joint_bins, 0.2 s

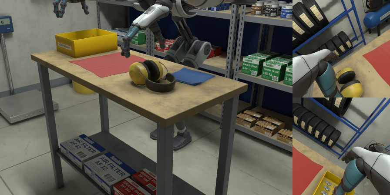R joints 128 17 -70 93 -123 99 -112, 804 97 1063, 0 0 -100, 100 0 0, 119, tips 21 -14 152, 30 130 154, 6 130 155. L joints -28 106 68 82 94 -57 4, 804 617 973, 0 0 -100, -100 5 0, 119, tips 22 30 142, 30 -146 143, 6 -147 144. Torso joints 291. Camera 1535 1463 1256, -60 -69 -39, -75 66 -1

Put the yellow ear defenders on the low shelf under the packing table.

128 128 128 128 128 128 128 255 128 128 128 128 128 128 128 128 128 128 128 128 128 128 129 128 255 128 128 128 128 130 129 128 128 128 128
